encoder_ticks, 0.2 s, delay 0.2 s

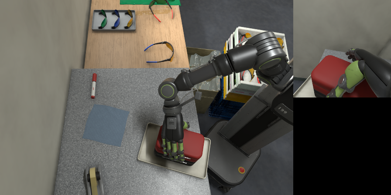R joints 146 11 -31 88 61 -73 -77, 498 -238 140, -18 46 -87, 90 44 4, 83, tips 16 -17 107, 25 117 100, 7 117 105, -12 117 100, -33 110 81. Torso joints 780. Camera 801 -200 916, -39 -30 -87, -67 74 5
3709,2177,1691,3054,2746,1220,1169,83,16,-17,107,25,117,100,7,117,105,-12,117,100,-33,110,81,780

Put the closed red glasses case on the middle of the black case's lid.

3736,2168,1676,3036,2725,1186,1213,83,16,-18,106,25,116,100,7,117,105,-12,117,100,-33,111,80,780
